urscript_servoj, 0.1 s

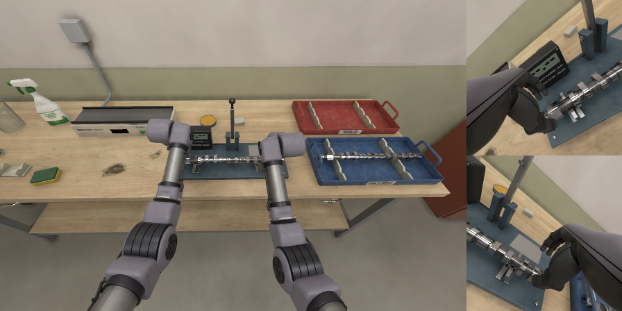R joints 47 -13 64 -14 -67 5, 733 -161 111, 12 -2 -99, 99 1 12, 51, tips 15 14 124, 23 79 125, 5 79 125, -14 79 121, -35 80 109. L joints 56 -7 49 -6 -75 5, 734 201 102, -10 -2 -99, -99 0 10, 50, tips 15 -14 124, 23 -79 125, 5 -79 125, -14 -80 121, -35 -80 110. Torso joints 513. Base. Head 0 51. Camera 236 0 700, 63 0 -78, 0 -100 0
servoj([0.8119, -0.2214, 1.1150, -0.2456, -1.1737, 0.0881]) # right
rq_move(120) # right
set_thumb([0.015, 0.014, 0.124]) # right
set_index([0.023, 0.079, 0.125]) # right
set_middle([0.005, 0.079, 0.125]) # right
set_ring([-0.014, 0.079, 0.121]) # right
set_little([-0.035, 0.080, 0.109]) # right
servoj([0.9825, -0.1165, 0.8611, -0.0975, -1.3055, 0.0886]) # left
rq_move(123) # left
set_thumb([0.015, -0.014, 0.124]) # left
set_index([0.023, -0.079, 0.125]) # left
set_middle([0.005, -0.079, 0.125]) # left
set_ring([-0.014, -0.080, 0.121]) # left
set_little([-0.035, -0.080, 0.110]) # left
set_torso([0.513])
set_base([0.000, 0.000, 0.0000])
set_head([-0.0014, 0.8909])

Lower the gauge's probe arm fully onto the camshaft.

servoj([0.8538, -0.2292, 1.2134, -0.2291, -1.3113, 0.0488]) # right
rq_move(126) # right
set_thumb([0.015, 0.016, 0.124]) # right
set_index([0.023, 0.078, 0.125]) # right
set_ring([-0.014, 0.077, 0.122]) # right
set_little([-0.035, 0.078, 0.109]) # right
servoj([0.9445, -0.1138, 1.0558, -0.0942, -1.4532, 0.0681]) # left
set_thumb([0.015, -0.014, 0.125]) # left
set_index([0.024, -0.079, 0.126]) # left
set_base([0.000, 0.000, -0.0001])
set_head([-0.0034, 0.8937])
